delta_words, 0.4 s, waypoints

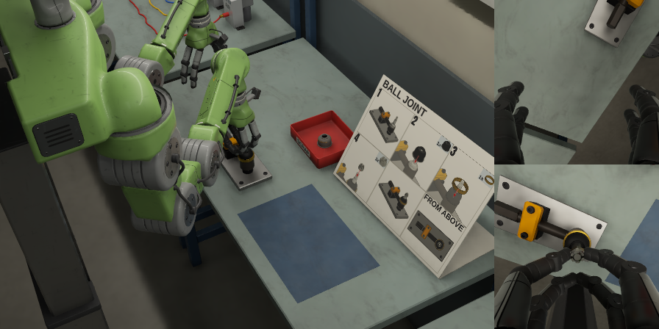R -112 1145 1342, 0 100 0, 77 0 -64, 11, tips 18 -12 146, 18 15 145, -18 5 145, -18 -6 145. L -203 1079 1611, 0 100 0, -64 0 -77, 126, tips 18 74 146, 18 -74 146, -18 -74 147, -18 74 147. Base. Camera 1260, -5 67 74, 100 8 0

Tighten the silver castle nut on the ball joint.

R left 4 away 5 cw 18 close 11t500515493i500480491m500479488r500521488 L right 0 tipaway 0t500500500i500500500m500501500r500500500 B500500500
